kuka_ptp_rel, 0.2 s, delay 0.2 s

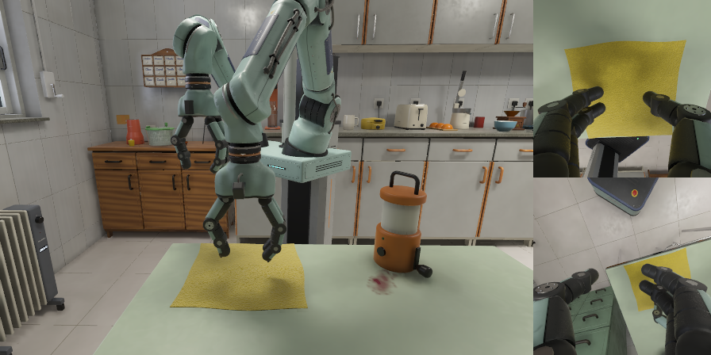R joints -39 62 9 64 -47 84 -83, 551 227 203, -1 0 -100, -42 91 0, 70, tips 0 -51 177, 15 41 178, -15 41 178. L joints 11 40 -16 91 -26 50 109, 596 451 69, -1 0 -100, 71 -71 -1, 64, tips 0 46 177, 15 -40 178, -15 -40 178. Torso joints 481. Camera 928 851 345, -67 -70 -25, -72 69 0

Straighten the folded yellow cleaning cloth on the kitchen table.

R: PTP_REL {A1 -1.15, A2 3.01, A3 0.65, A4 -2.04, A5 -0.40, A6 -0.63, A7 -1.60}
R: GRIP(49.0)
R: SET_thumb({thumb_x 0.0, thumb_y 4.8, thumb_z -0.5})
R: SET_index({index_x 0.0, index_y -4.6, index_z -0.5})
R: SET_middle({middle_x 0.0, middle_y -4.6, middle_z -0.5})
L: PTP_REL {A1 0.88, A2 1.11, A3 0.20, A4 -3.62, A5 -0.11, A6 2.67, A7 -2.12}
L: GRIP(58.0)
L: SET_thumb({thumb_x 0.0, thumb_y -2.3, thumb_z 0.2})
L: SET_index({index_x 0.0, index_y -0.4, index_z 0.3})
L: SET_middle({middle_x 0.0, middle_y -0.6, middle_z 0.3})
